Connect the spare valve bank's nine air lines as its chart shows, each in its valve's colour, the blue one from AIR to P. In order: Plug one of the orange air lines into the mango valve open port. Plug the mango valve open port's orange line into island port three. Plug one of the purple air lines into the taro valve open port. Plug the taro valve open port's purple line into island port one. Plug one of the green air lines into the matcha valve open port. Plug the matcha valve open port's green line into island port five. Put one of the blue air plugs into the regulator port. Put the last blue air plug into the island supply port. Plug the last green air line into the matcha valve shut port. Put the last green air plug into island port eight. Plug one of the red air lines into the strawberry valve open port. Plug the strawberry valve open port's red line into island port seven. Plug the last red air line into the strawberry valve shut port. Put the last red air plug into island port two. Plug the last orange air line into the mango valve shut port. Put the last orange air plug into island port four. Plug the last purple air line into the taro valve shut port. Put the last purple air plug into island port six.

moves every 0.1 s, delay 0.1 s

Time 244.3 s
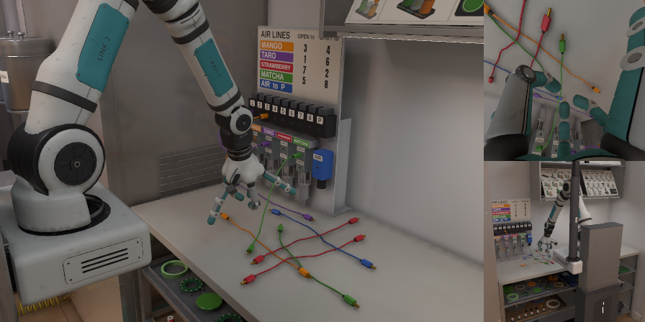C519 R509618509512596524459483589028t500478633i613464629m513518633r487518633l388464630e459478447

R502516493490471500500
R502515494490471500500
R502515494491472500500
R501514494492474501500
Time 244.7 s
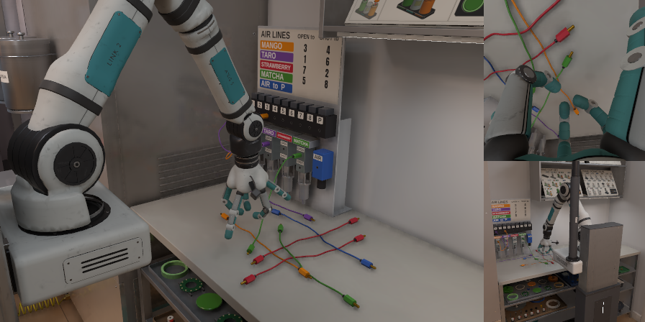C519 R510626506505599512424496565028t500478633i613464629m513518633r487518633l388464630e465483453

R501512495493477502500
R501509496494482502500
R500506496496488501500
R500503498498494500500
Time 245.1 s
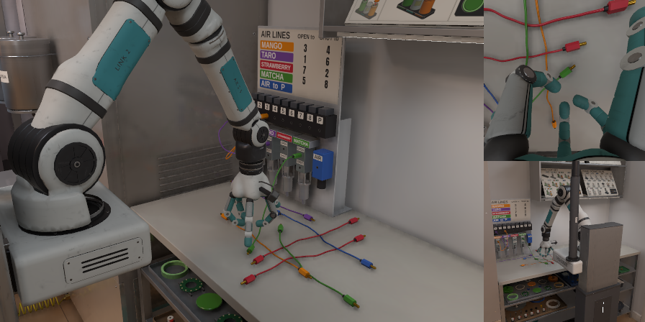C519 R510632504500600501406499535028t500478633i613464629m513518633r487518633l388464630e469488457

hold
hold
hold
R500514498
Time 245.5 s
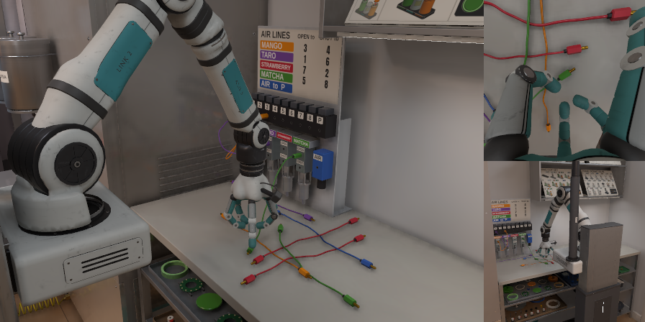C519 R510633504500600499404500530028t500478633i613464629m513518633r487518633l388464630e470489458

R500529498
R500535499
R500532499
R499523498
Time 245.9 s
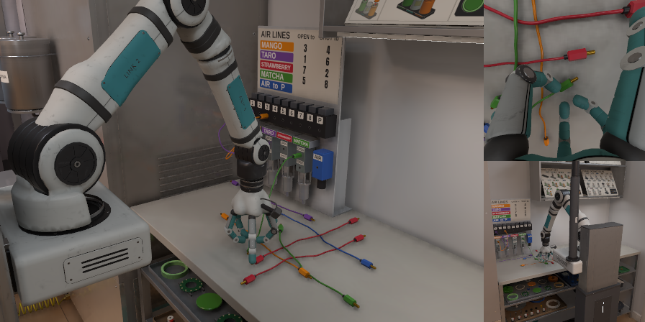C519 R510645504499600499405500530028t500478633i613464629m513518633r487518633l388464630e474495463

R499512498
R500504499
hold
hold
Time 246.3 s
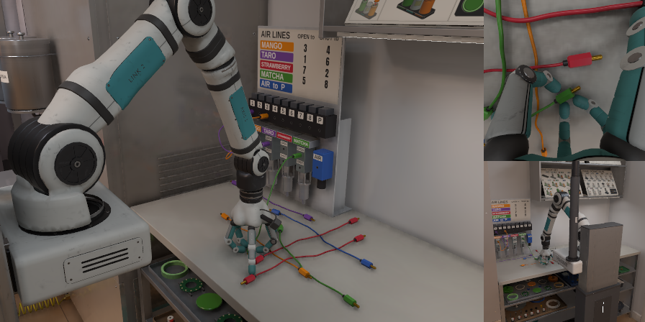C519 R510650504500600499405500530028t500478633i613464629m513518633r487518633l388464630e476499466

Rt500502500m499498500r501498500
Rt500505500m497495500r503496500
Rt500505500r503496500
Rt500505500m497495500r503496500
Rt500505500m497495500r503496500
Rt500500499m497495500r503496500
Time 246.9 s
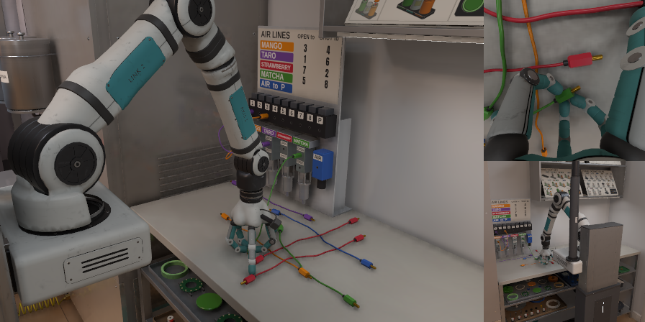C519 R510650504500600500405500530018t500483633i613464629m510514633r490514633l388464630e476499466

Rt500504497i499500501m498496497r502497497
Rt500512490i498501502m494491491r506491491l504501503
Rt500519484i495501504m490487485r509487486l506502505
Rt500520483i494502505m490486485r509486487l506502505
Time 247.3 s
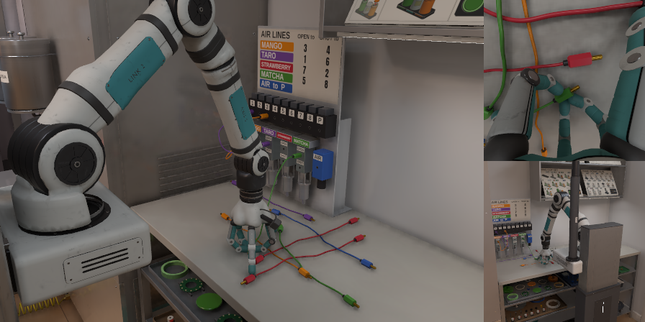C519 R510650504500600499405500530013t500484632i612464630m508511633r492511632l389464630e476499466

R500498499i494502505m491485486l506502505
R500495499i494502505m492485487l506502505
R500492499500501500500i494502504l506502505
R502489504500507500500i494502504l506502504
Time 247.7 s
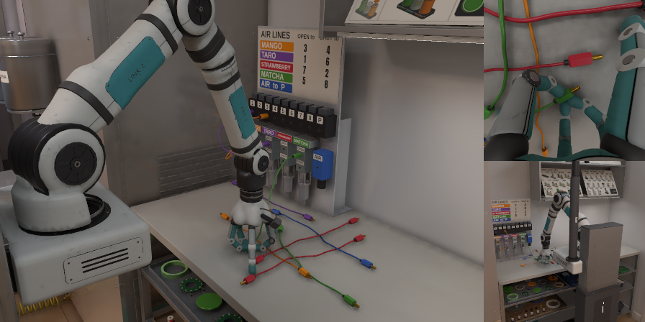C519 R510649504500600500405500530011t500486632i605466635m506511631r493511631l395466636e476499466

R504487509500512500500i494502504l506502504
R506487512500514500500i494502504m493485487l506502504
R506488511500514501500i494502504r507485488l506502504
R504492507501509500500i494502503
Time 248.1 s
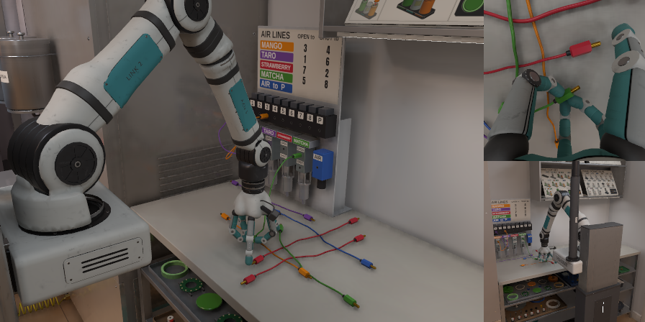C519 R512645508500600500410500544011t500486632i598468640m506511631r493511631l402469641e475497465

Ri494502503l502500501
R500499498500500500500
R500499498
hold
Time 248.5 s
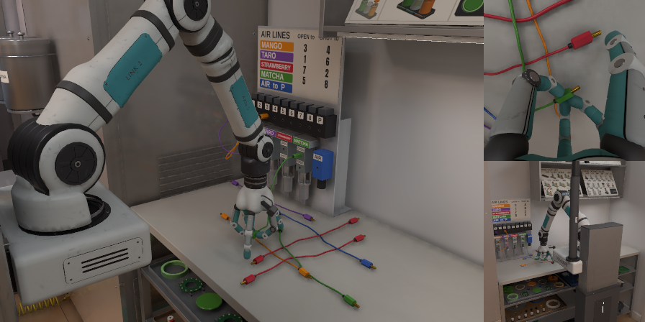C519 R513643510499600500414499551011t500486632i591470644m506511631r493511631l406469643e475497465

Ri493502503m493484487l504502501
Ri489504504
Ri481506506l519506508
Ri481506505l519506507
Ri481506504l519506506
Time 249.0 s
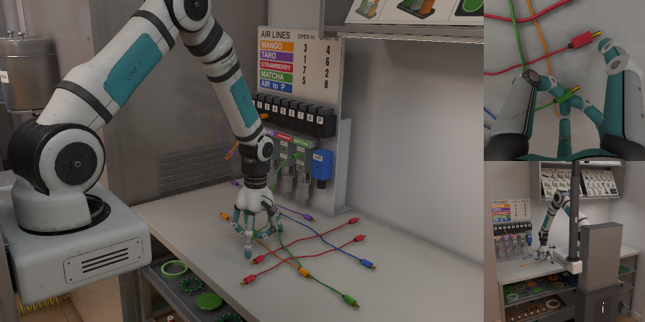C519 R513643510499600500414499551010t500486632i579474648m506511631r493511631l413472646e475497465

Ri484505502l520506504
Ri488504500l520506503
Ri492503499l520506501
Ri493502499l520507500
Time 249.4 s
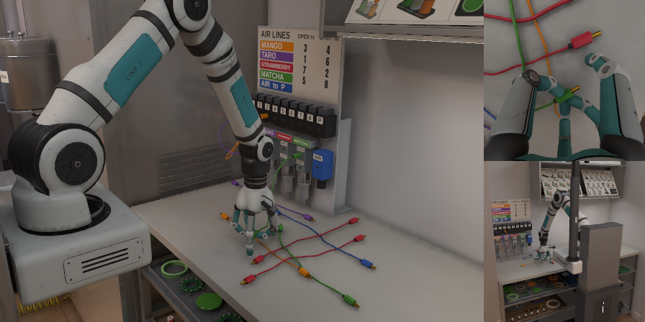C519 R513643510499600500414499551010t500486632i558481652m506511631r493511631l439480653e475497465

Ri493502498m493484486l519507498
hold
hold
hold
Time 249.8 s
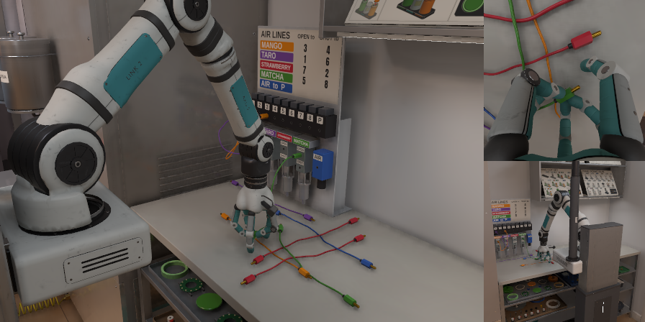C519 R513643510499600500414499551009t500489630i550484650m506512633r494512632l461488652e475497465

Ri494502497r500497499l502500498
Rr495506499l512504498
Rr491510506l511503499
Rt500512489r488511508l510503500
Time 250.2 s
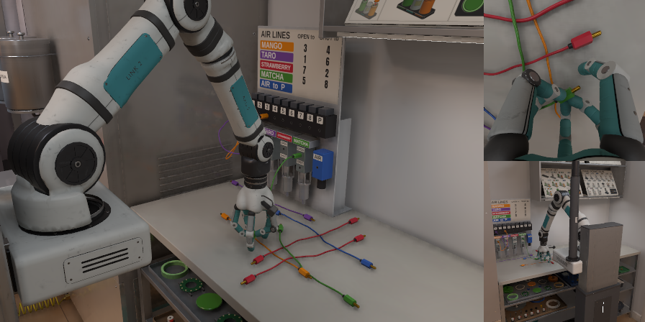C519 R513643510499600500414499551010t500492628i544485647m506513633r493514633l467489651e475497465

Rm494481484r490509507l511504498
Rt500511490r496504505l513504497
Rr501501503l512504496
hold
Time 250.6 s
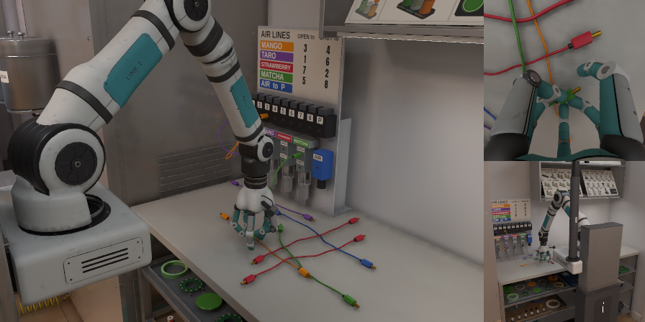C519 R513643510499600500414499551020t500492628i543486647m505513633r481525641l481494649e475497465

hold
Rr504493501l505501498
Rr504493501l507502497
Rr504493501l509503496
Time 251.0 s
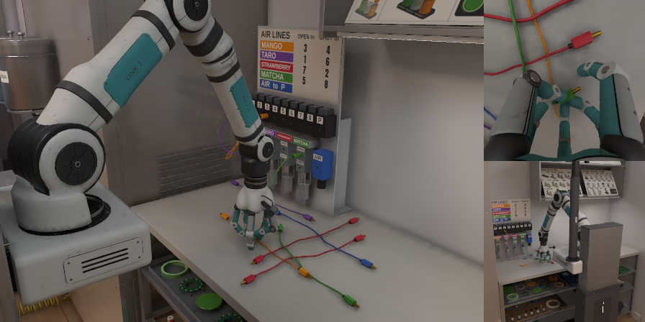C519 R513643510499600500414499551018t500492628i543486647m505513633r484523643l486495648e475497465

Rr505493501l511503495
Rr505493501l512504494
Rl512504492
hold
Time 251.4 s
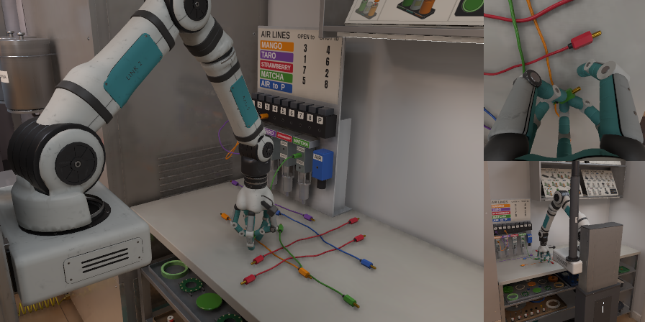C519 R513643510499600500414499551011t500492628i543486647m506513633r489515645l488496648e475497465

hold
hold
Rt500495503m505506499r500500502l501500500
Rt500485513m510509507r501499502l502500499
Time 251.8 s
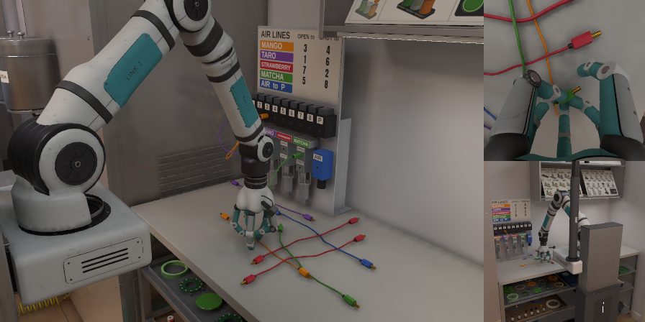C519 R513643510499600500414499551010t500492628i543486647m506514633r491513645l488496647e475497465

Rt500483514m513510508r501500502l503499499
Rt500487511m510508506r501500500
Rt500497504m503505504r500500499l501500500
Rt500504500m498501502r499500499l499501500
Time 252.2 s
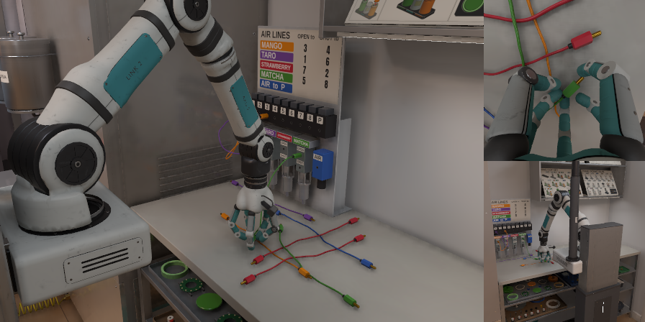C519 R513643510499600500414499551030t500476641i543486647m518523640r491513647l490496646e475497465

Rt500506498m497499501
hold
hold
Rm499499500
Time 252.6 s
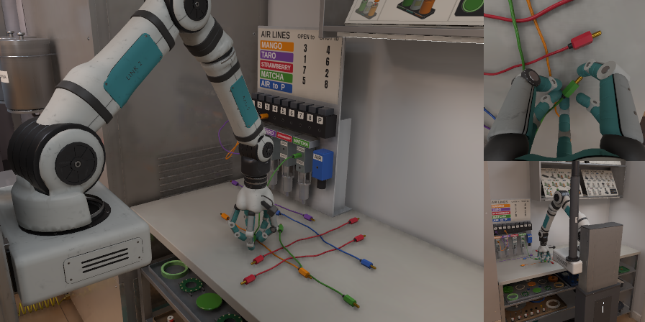C519 R513643510499600500414499551027t500481641i543486647m516524642r491513647l489496646e475497465

Rt500493506m496493501
Rm496493501
Rm498495502
Rt500498501m500500503
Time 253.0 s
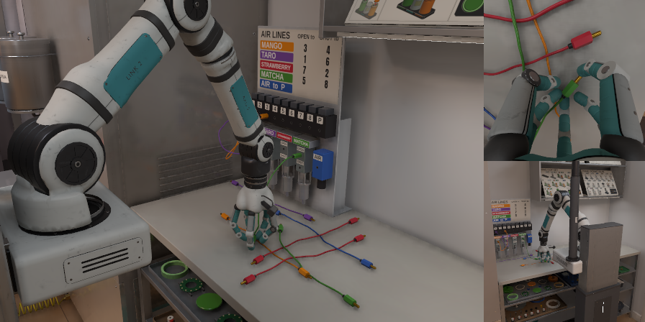C519 R513643510499600500414499551027t500475646i543486647m513519643r491513647l489496646e475497465

Rm502502503
hold
Rm501501501
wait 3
R499499499497500501500
R500498500493500502500
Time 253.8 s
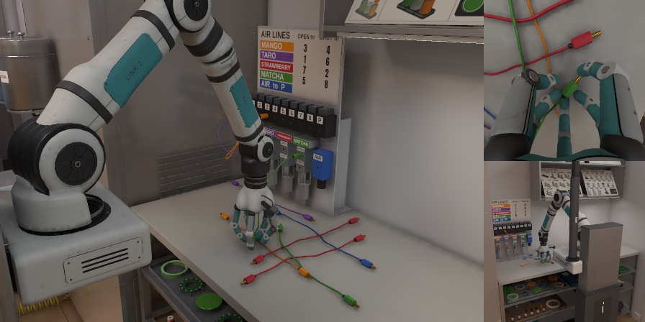C519 R513643510499600500414499551029t500474647i543486647m514520646r491513647l489496646e475497465

R500498501488500503500
R500498500484500503500
R500498500483500503500
R500498500483500504500
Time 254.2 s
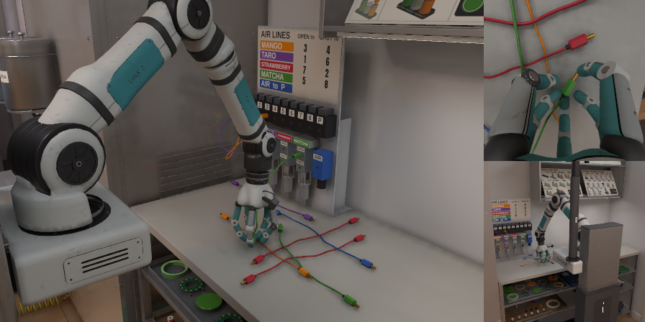C519 R513642510495598483414505550029t500474647i543486647m514520646r491513647l488496646e475502470

R500498500483500504500
R500498500484500503500
R500499500485500503500
R500499500487500503500
